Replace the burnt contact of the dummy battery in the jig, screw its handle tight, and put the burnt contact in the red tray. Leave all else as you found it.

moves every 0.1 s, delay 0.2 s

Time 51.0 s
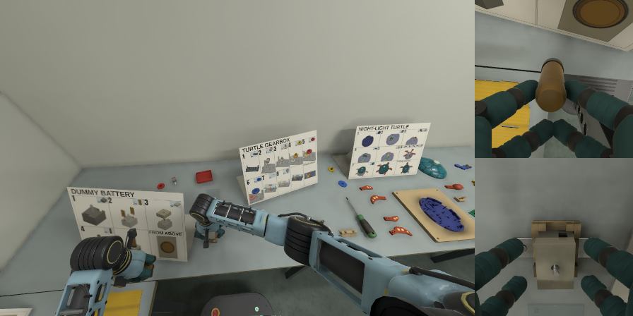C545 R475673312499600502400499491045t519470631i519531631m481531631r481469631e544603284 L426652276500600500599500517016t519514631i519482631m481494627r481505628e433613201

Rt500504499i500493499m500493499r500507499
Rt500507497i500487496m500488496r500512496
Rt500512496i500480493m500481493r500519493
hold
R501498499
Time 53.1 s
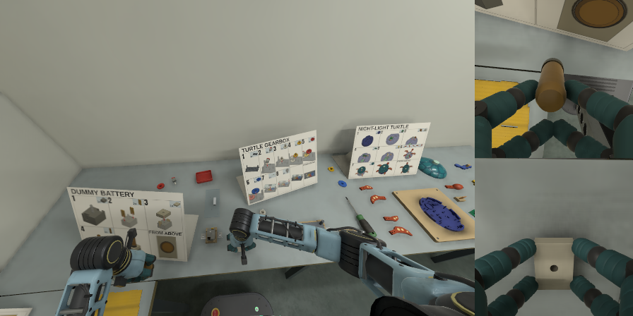C545 R506679302499600502400499490028t519478630i519522631m481522630r481478630e577609277 L426652276500600500599500517016t519514631i519482631m481494627r481505628e433613201

hold
R501500499
hold
hold
Lt499490496i501519492
Rt500505498i500491497m500491497r500509497 Li501519492
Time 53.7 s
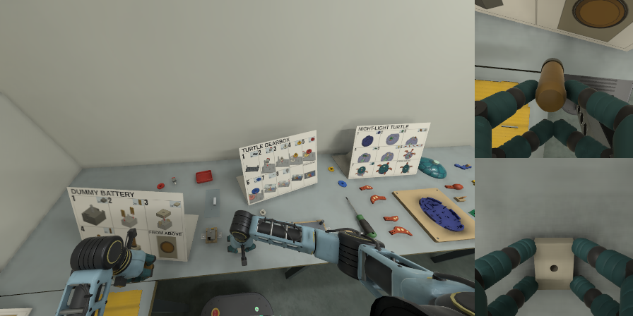C545 R506680302499600502400499490028t519478630i519522631m481522630r481478630e577609276 L426652276500600500599500517016t519514631i519482631m481494627r481505628e433613201

Rt500501500i500501500m500501500r500501500 Li501519492
Rt500498500i500502500m500502500r500498500 Lt500489496i501520492
Rt500496500i500504500m500504500r500496500 Li501520492
Rt500491500i500508500m500508500r500491500 Li501520492
Rt500491500i500508500m500508500r500491500 Li501520492
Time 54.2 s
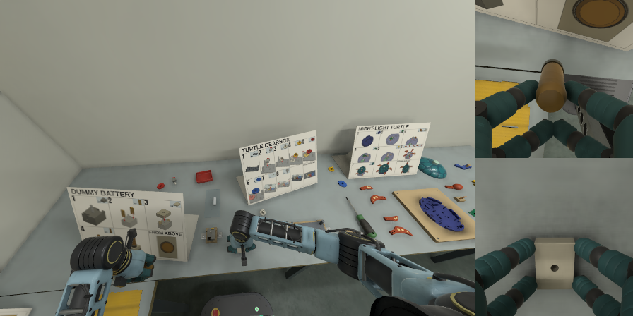C545 R506680302499600502400499490033t519476630i519525631m481525631r481476631e577609276 L426652276500600500599500517016t518514631i519482631m481494627r481505628e433613201

Ri500506500 Li501520492
Rr500497500 Li501520492
Li501520492
Li501519492
Li501519492
R501499499 Li501519492
R501495499 Li501519492
R501487499e504495505 Li501519492
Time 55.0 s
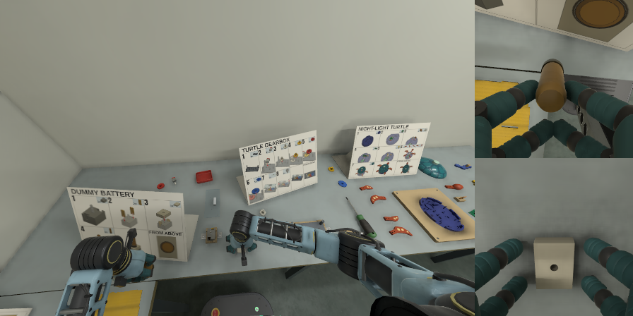C545 R506680302499600502400499490049t519468630i519532631m481532631r481468631e577609276 L426652276500600500599500517016t518514631i519482631m481494627r481505628e433613201

R497479499 Li501519492
R490472499 Li501519492
R477472500500501500500 Li501519492
R461476501 Li501519492
R449482501t500500501 Li501519492
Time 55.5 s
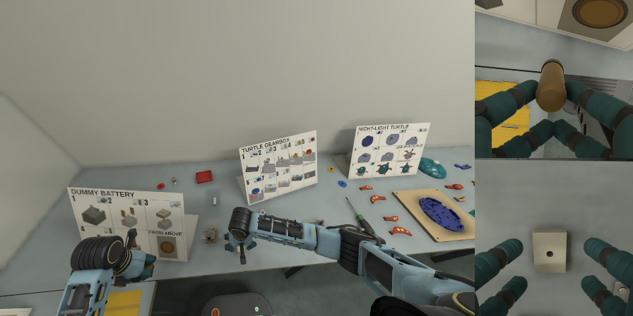C545 R503671302499600502400499491049t519467630i519532631m481532631r481468631e575607279 L426652276500600500599500517016t518514631i519482631m481494627r481505628e432613201

R443485502 Li501519492
R444488502 Li501519492
R449493502500501500500 Li501520492
R461500501 Li501520492
R477508500 Li501519492
